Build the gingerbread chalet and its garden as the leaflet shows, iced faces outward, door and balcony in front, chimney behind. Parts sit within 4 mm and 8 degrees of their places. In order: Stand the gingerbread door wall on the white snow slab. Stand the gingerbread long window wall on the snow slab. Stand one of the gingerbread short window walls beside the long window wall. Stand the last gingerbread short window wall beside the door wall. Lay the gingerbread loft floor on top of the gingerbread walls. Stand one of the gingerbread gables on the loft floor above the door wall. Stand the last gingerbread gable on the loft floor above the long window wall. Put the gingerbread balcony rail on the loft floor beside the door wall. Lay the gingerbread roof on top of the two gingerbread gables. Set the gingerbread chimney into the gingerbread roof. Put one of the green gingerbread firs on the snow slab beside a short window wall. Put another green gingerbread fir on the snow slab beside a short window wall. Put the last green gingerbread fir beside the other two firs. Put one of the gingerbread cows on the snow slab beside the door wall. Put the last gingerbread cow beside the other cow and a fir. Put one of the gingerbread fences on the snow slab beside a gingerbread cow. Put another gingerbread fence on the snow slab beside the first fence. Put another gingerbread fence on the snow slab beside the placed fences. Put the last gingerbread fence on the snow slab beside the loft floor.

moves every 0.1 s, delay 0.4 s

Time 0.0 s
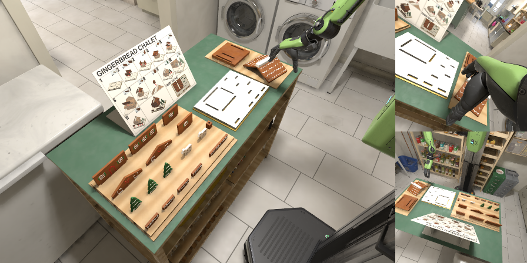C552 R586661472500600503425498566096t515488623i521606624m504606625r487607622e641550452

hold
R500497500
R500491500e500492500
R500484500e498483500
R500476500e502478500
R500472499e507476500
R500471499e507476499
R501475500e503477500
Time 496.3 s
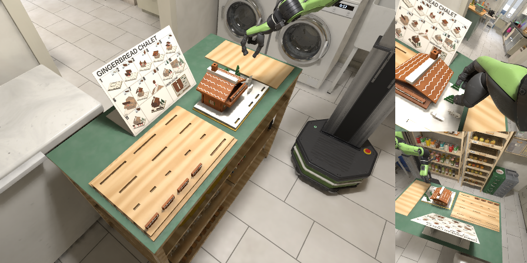C552 R550652476491599488417499555023t515528625i524566626m506566626r490540566e635611521

B569500508
B568501509
B564501509
B560501508
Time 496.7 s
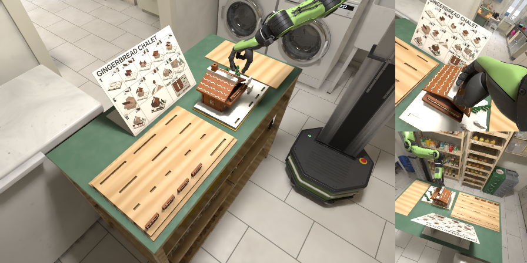C552 R535652449492599488415499553023t515528625i524566626m506566626r490540566e619611497

B554500506
B546500506
B538500505
B528500504
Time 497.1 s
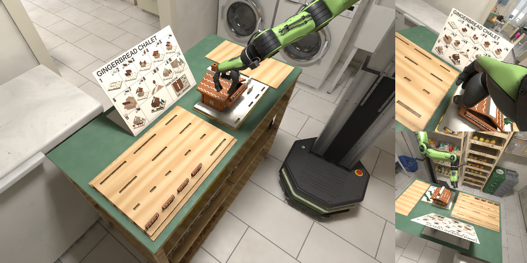C552 R519652420492599488414499551023t515528625i524566626m506566626r490540566e602611471

B518500503
B508500501
B506500500
B514500499
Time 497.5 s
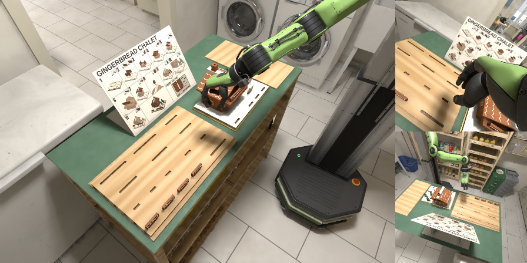C552 R509652402492599488413499549023t515528625i524566626m506566626r490540566e591611452

B525500498
B536500496
B545500495
B554500495
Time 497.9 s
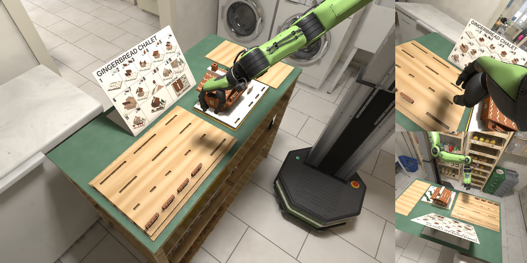C552 R508651398492599488413499549023t515528625i524566626m506566626r490540566e588611447

B560500494
B564500494
B566499493
B568499493
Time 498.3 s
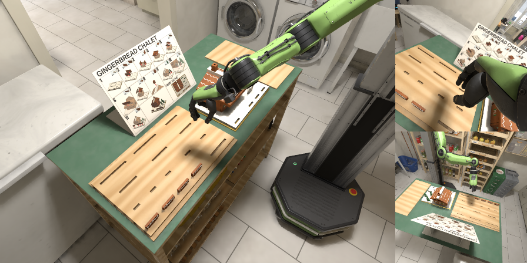C552 R498652386492599488413499550023t515528625i524566626m506566626r490540566e580611436

B568500495
B565500496
B561500494
B555500494
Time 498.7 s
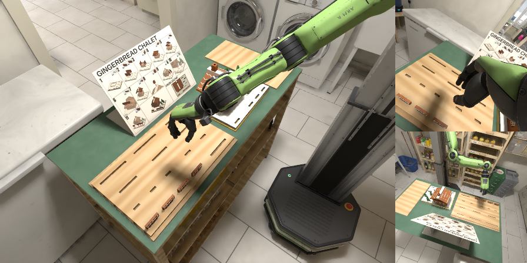C552 R482652367492599488414499552023t515528625i524566626m506566626r490540566e565611415

B547500496
B538500496
B529500497
B518500498
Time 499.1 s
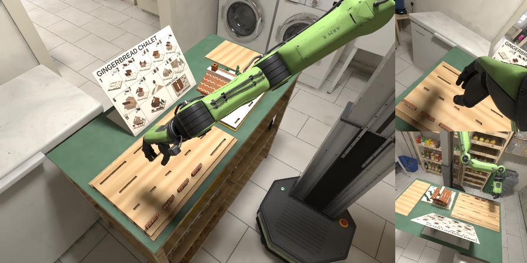C552 R465652346492599489415499553023t515528625i524566626m506566626r490540566e550611394

B507500499
hold
hold
hold
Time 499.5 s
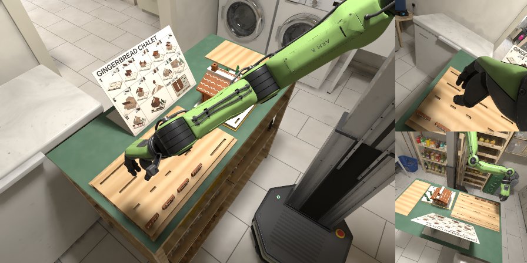C552 R456652336492599489416499554023t515528625i524566626m506566626r490540566e540611381

hold
hold
hold
hold
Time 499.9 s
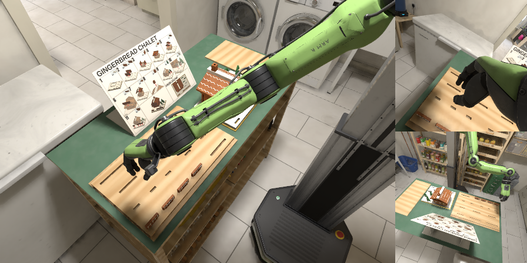C552 R456652337491599488416499554023t515528625i524566626m506566626r490540566e539611380

hold
Rt500499500i499502500m500499499
Rt500491502i499512502m499491493
Rt500477502i496526502m499479476
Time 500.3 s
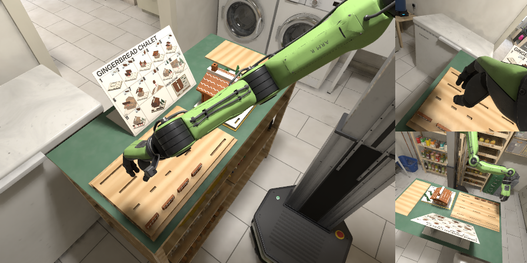C552 R456652336492599489416499554023t515528625i524566626m506566626r490540566e539611380

Rt500467500i496533499m500478459
Rt500470497i493526496m501489464
Rt500481496i494514496m501499476
Rm501500489
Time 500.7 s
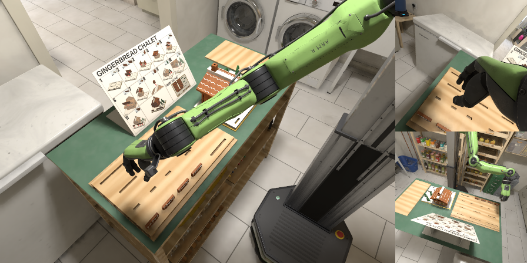C552 R456652336492599489416499554029t515523626i523574627m505560621r490540566e539611380

Rm500500494
hold
hold
hold
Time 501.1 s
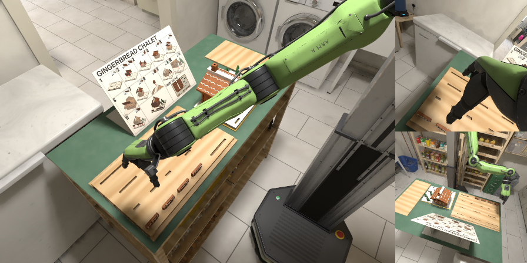C552 R456652336491599489416499554070t515490624i516605624m506544579r490540566e539611380

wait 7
R501500500t500502501i500499500
R504500503501500500500t500514502i500491502
R509500507502501500500t500517501i500488501
R514500512503501499500i500485501
R518500515504501499500t500509499i500488500
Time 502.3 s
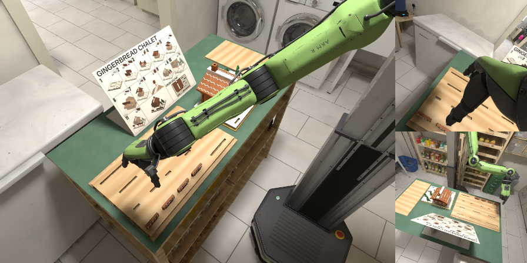C552 R456652336491599489416499554072t515488623i515605624m506544575r490540566e539611380

R524501519505502500500t500513500i500488500
R530501522505502500500t500515500i500488500
R532501523505502501500t500513500i500488500
R531499523504502502500t500510500i500488500
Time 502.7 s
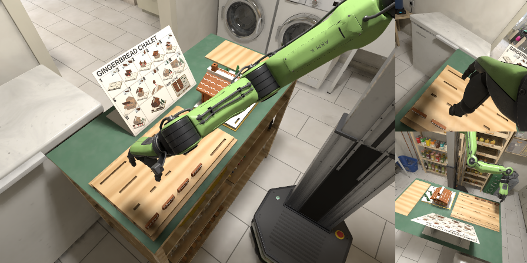C552 R460652340492599492416497555047t515505624i515590625m506544575r490540566e540612384

R532498522503502503500t501500500i500497500m500500499
R533496522502502504500t501505499i501493499m500500497r500501498
R534494522500503505500t500502500i500497500m501500500r500500501
R532492522499502506500i500495500m500500501r500500501
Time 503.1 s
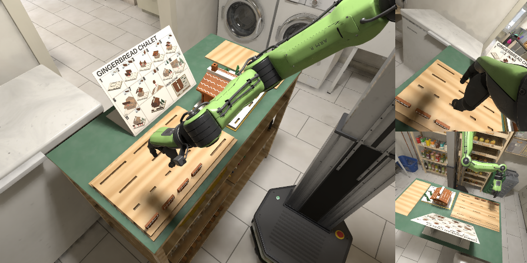C552 R472652349490600499418492557024t515520624i515575625m506544575r490540566e545613395

R527492519499501505500i499500500
R521493514499501504500t500502500i500497500
R515495509499501503500t500501500i500501500
R511497506499500502500
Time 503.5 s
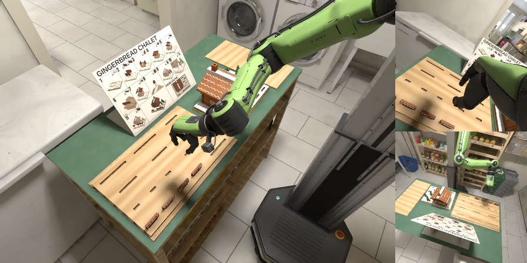C552 R486650359483599501421486559017t515524624i516569625m507543573r490540565e549611411

R506499503
hold
hold
R500500499
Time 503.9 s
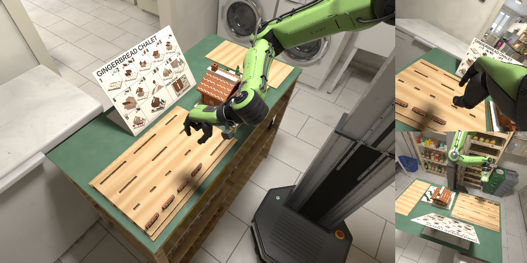C552 R494647365477597500422482560015t515525624i515568625m506544574r490540566e551604423

hold
R500503500
R500508500e500508500
R501514500e500515500
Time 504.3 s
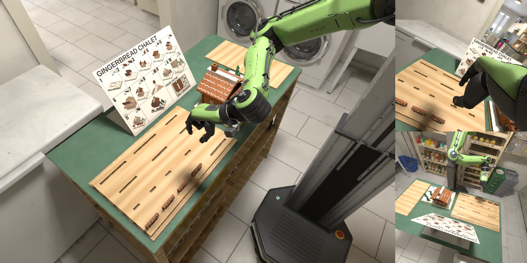C552 R495647366476597499422481560016t515525624i516569625m506544574r490540566e551602424

R501519499e500520500
R500523499e501522500
R500527499e502524500
R500526500e502524500
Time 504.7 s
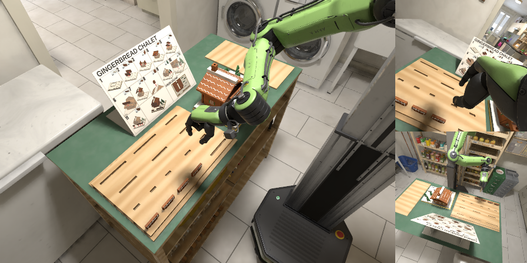C552 R495649366476597499422482560016t515525624i516569625m506544574r490540566e551604424

R501525500e501523500
R501523499e500523500
R500524499e501523500
R500523499e500523500
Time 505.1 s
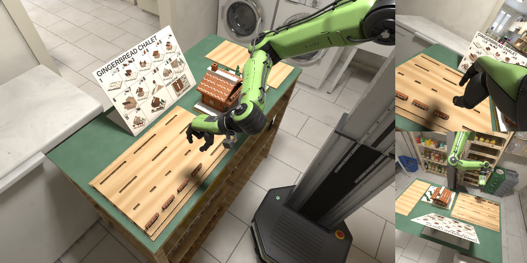C552 R495660366477597499422482560016t515525624i516569625m506544574r490540566e552613424

R501522499e500522500
R501523499e500523500
R500523500e500522500
R500523500e500523500
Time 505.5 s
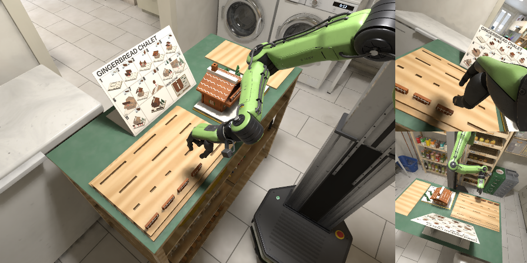C552 R495670366477597499422482560016t515525624i516569625m506544574r490540566e552623424

R500524499e501523500
R501524499e501523500
R501523499e500523500
R500522500e500522500
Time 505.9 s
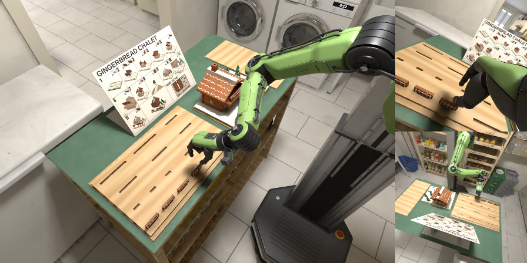C552 R495680366477597499422482560016t515525624i516569625m506544574r490540566e552633424

R500519499e499521500
R500514499e498518500
R500508499e499511500
hold
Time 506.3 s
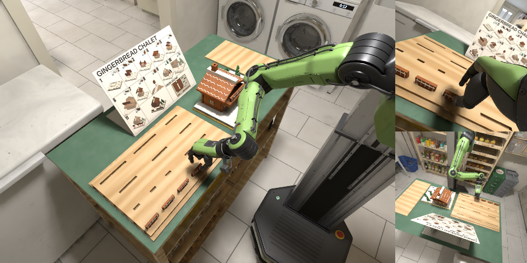C552 R495690366477597499422482560016t515525624i516569625m506544574r490540566e552643424

hold
Rt500502500i500498500
Rt500504500i500495500
Rt500504500
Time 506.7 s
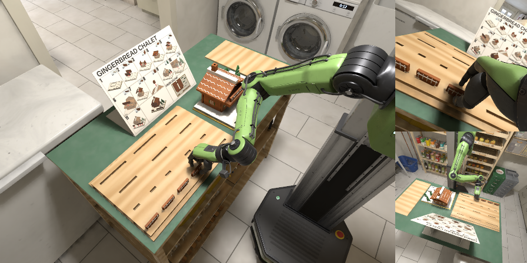C552 R495695366476597499422481560016t515525624i516569625m506544574r490540566e551651424

Rt500504500i500495500
Rt500504500i500495500
Rt500504500i500495500
Rt499504500i500495500
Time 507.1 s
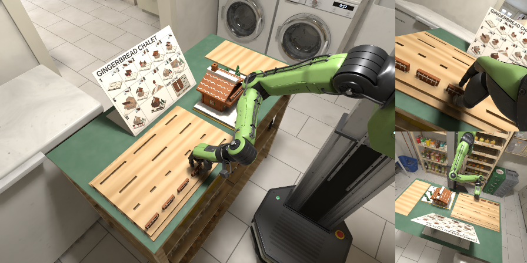C552 R495695366476597499422482560012t515528624i516566625m506544574r490540566e551651424

Rt499504500i500495500
Rt500504500i501495500
Rt500504500i501494500
Rt500501500i500496500
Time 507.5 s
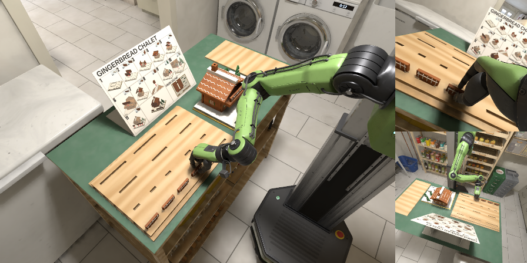C552 R495695366476597499422482560004t515532624i516560626m506544574r490540566e551651424

Rt501504499i501495498m500500499r500500499
R500500500t501509497i502491496m500500497r500500497
Rt501511496i502491496
Rt501512496i501490496m500500497r500500497
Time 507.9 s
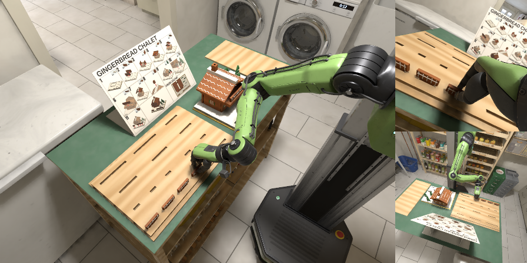C552 R495695366476597499422482560000t515536625i516556627m506544574r490540566e551651424

Rt501510497m500500497r500500497
Rm500500497
Ri502489496m500500497r500500497
R500497500
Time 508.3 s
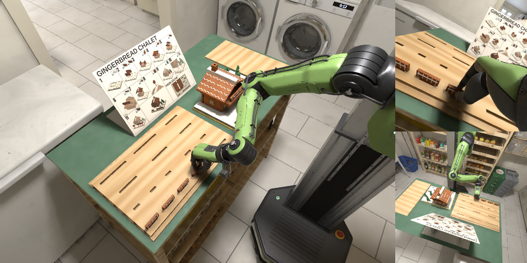C552 R495695366476597499422482560000t515537624i517555626m506544572r490540563e551651424

R500492500m500500497r500501497e500492500
R500485500e500484500
R500480501m500500497r500501498e500478501
R501475501e499477501
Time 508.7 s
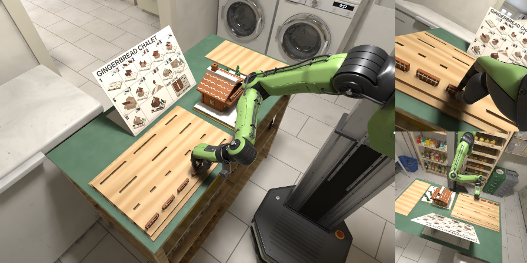C552 R495695366476597499422482560000t515536624i516555625m506544568r490540560e551651424

R500471500t501511497m500501498r500501498e498475500
R500472500e498476500
R500476501e499477500
R500477501e500477500
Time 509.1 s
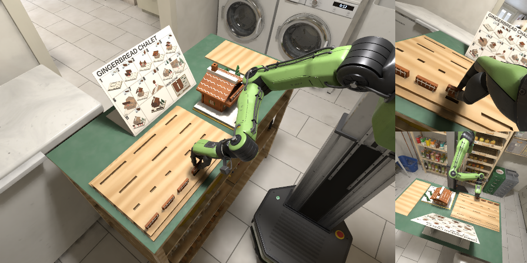C552 R495688366476597499422481560000t515536624i516554625m506544565r490541557e551645424

R500477501e500478500
R500476501e500477500
R500476501e499477500
R500477500e500477500
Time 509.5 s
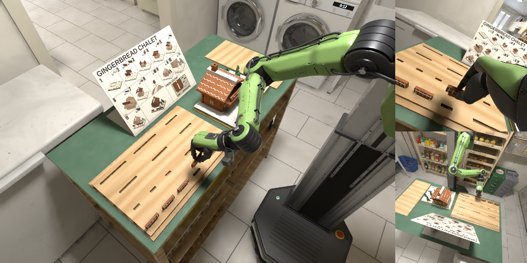C552 R496677366476597500423481560000t515537624i516554625m506545564r490542556e551635424

R500477500e500478500
R500477500e500478500
R500478501e500478500
R500482501e501479500
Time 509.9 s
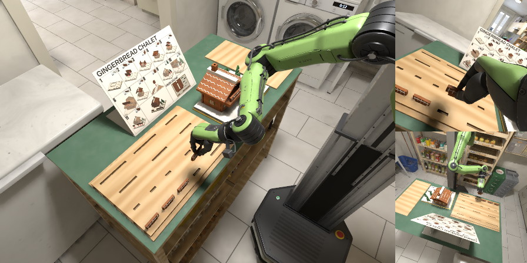C552 R496666366476597500423481560000t515537624i516554625m506545564r490542556e551625424

R500488501e502484500
R500494500
hold
hold
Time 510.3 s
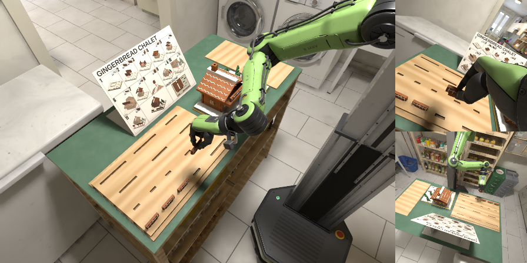C552 R496657366476597500422481560000t515537624i516554625m506545564r490542556e551615424

hold
Rt503511497i502490497m500500499r500501500
hold
B497500500
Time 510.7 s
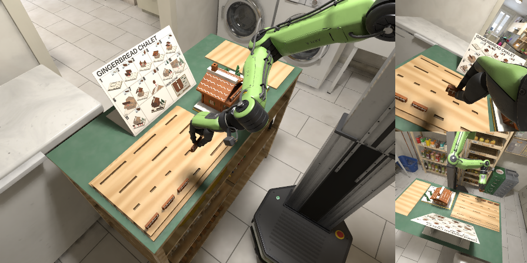C552 R495655366476597499422481560000t515537624i516554625m506545564r490542556e551611424

B491500500
B483500500
B476500500
B469500500
B462500500
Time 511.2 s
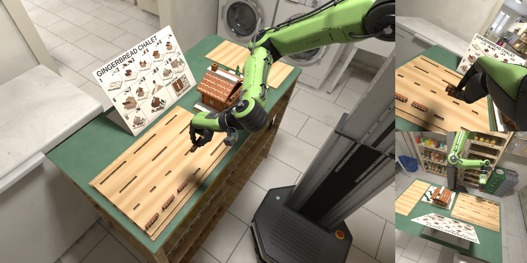C552 R496655366476597500422481560000t515537625i517555626m506545563r490543556e552611424

B456500500
B451500500
B446500499
B440500499
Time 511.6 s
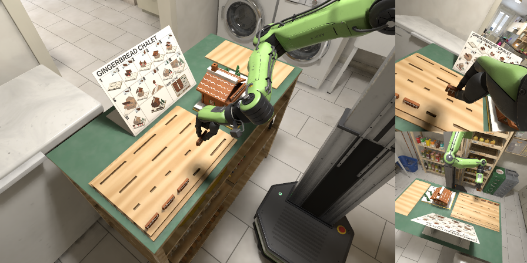C552 R501655374476597500422481560000t515537625i517555626m506545563r490543556e557611432

B436500500
B433500500
B431500500
B429500499
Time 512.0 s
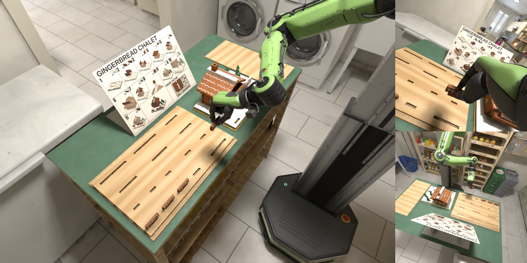C552 R513655391476597500422481560000t515537625i517555626m506545563r490543556e569611449

B427500499
B426500499
B427500500
B428500500
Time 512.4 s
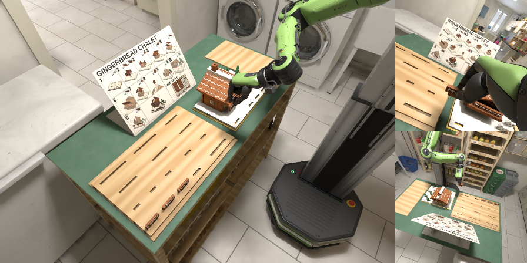C552 R530655414476597499422481560000t515537625i517555626m506545563r490543556e586611472

B430500500
B432500500
B435500500
B439500499
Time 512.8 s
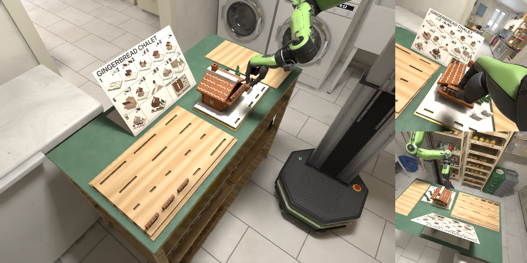C552 R549655440476597499423481560000t515537625i517555626m506545563r490543556e605611497

B444500499
B449500500
B454500500
B460500500
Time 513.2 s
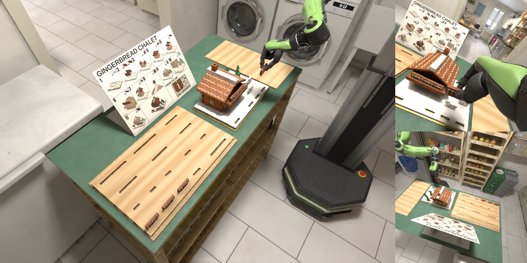C552 R566655463476597499423481560000t515537625i517555626m506545563r490543556e622611521

B467500500
B474500500
Rt503510496 B481500500
B488500500
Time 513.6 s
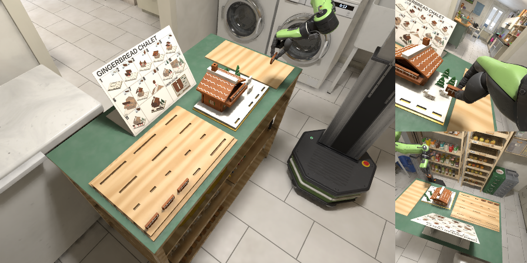C552 R580655481476597499423481561000t515537625i517555626m506545563r490543556e636611539

hold
hold
hold
R499501498501500499500
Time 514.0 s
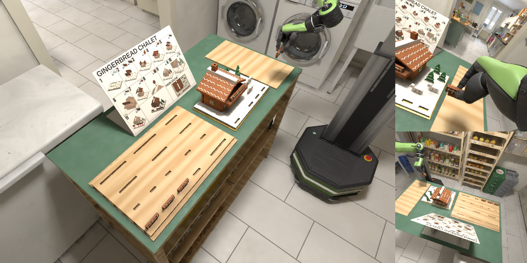C552 R587655491476597499423481561000t516537625i517555626m506545563r490543556e643611549

R499501497501500498500
R499500496501500498500
R497500494502500497500
R495500490503500495500
